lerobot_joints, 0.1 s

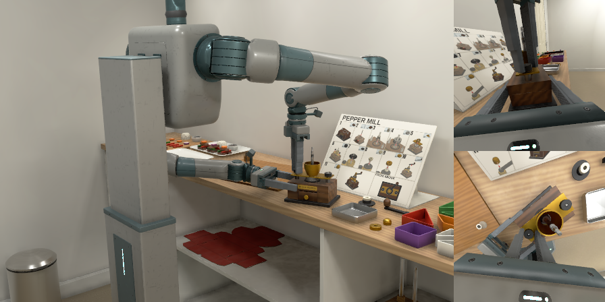R joints 82 26 -106 115 75 -75 117, 488 -72 113, 0 0 -100, -42 -91 0, 29. L joints 7 23 -46 98 107 -21 92, 492 -79 58, 39 -91 -9, -92 -40 0, 100. Torso joints 878. Base. Camera -842 -1400 607, 59 78 -22, 79 -61 -3
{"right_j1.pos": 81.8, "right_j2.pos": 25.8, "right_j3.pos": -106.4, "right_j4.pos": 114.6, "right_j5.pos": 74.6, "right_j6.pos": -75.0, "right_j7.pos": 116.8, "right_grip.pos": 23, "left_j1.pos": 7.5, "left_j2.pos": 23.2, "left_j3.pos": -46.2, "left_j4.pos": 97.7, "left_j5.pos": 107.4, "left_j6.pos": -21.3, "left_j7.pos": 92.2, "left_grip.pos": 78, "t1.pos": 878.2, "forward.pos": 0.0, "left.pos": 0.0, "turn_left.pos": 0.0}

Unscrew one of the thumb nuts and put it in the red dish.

{"right_j1.pos": 78.6, "right_j2.pos": 26.5, "right_j3.pos": -102.7, "right_j4.pos": 114.4, "right_j5.pos": 72.9, "right_j6.pos": -78.3, "right_j7.pos": 152.3, "right_grip.pos": 23, "left_j1.pos": 7.1, "left_j2.pos": 22.9, "left_j3.pos": -45.9, "left_j4.pos": 97.4, "left_j5.pos": 107.4, "left_j6.pos": -21.0, "left_j7.pos": 91.7, "left_grip.pos": 70, "t1.pos": 880.7, "forward.pos": 0.0, "left.pos": 0.0, "turn_left.pos": 0.0}
